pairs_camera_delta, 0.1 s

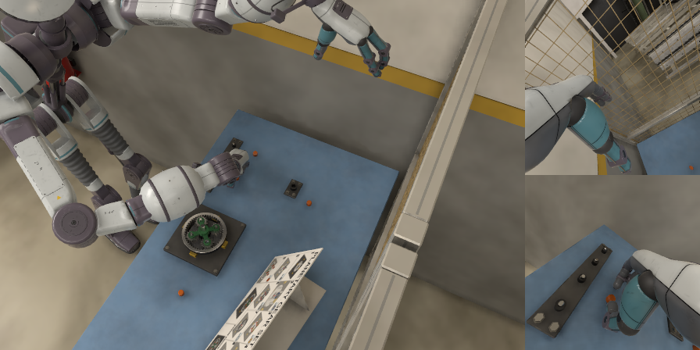R -89 4 1718, 2 54 84, 38 -78 49, 16, tips 24 33 133, 26 84 135, 9 54 93. L 194 -260 1107, 16 45 88, -90 -30 32, 119, tips 21 14 152, 30 -130 154, 6 -130 154. Camera 1458, -1 -54 -84

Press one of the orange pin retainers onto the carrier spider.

R: position x=+0 y=+5 z=+9 grip=-7 thumb thumb_x=+0 thumb_y=+5 thumb_z=+0 index index_x=+1 index_y=-5 index_z=+0 middle middle_x=+0 middle_y=+0 middle_z=+1 | L: position x=+0 y=+0 z=+0
